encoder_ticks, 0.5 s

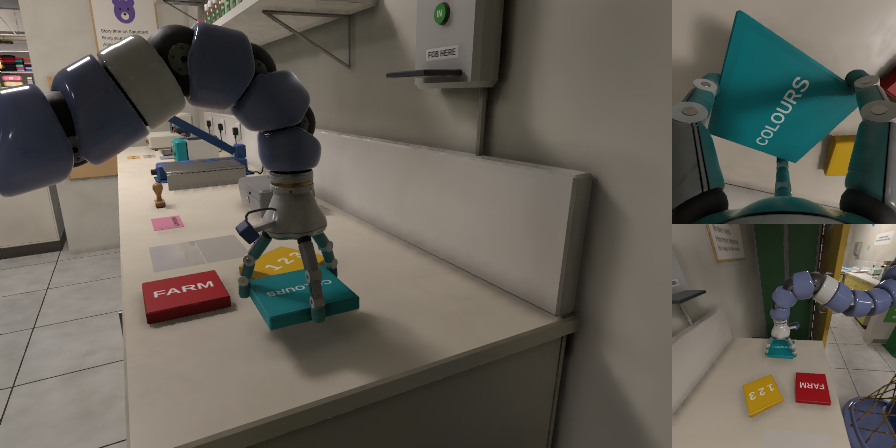R joints 3 11 -18 21 -35 -39 -88, 754 -37 59, 1 0 -100, 2 100 0, 141, tips 0 -78 147, 70 38 146, -69 37 146. Torso joints 735. Camera 551 -609 339, 41 87 -29, 90 -43 -2
2087,2177,1839,2285,1655,1600,1049,141,0,-78,147,70,38,146,-69,37,146,735

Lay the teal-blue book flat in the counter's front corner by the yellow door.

2070,2131,1733,2341,1353,1598,857,126,0,-44,151,12,12,146,-11,13,145,735
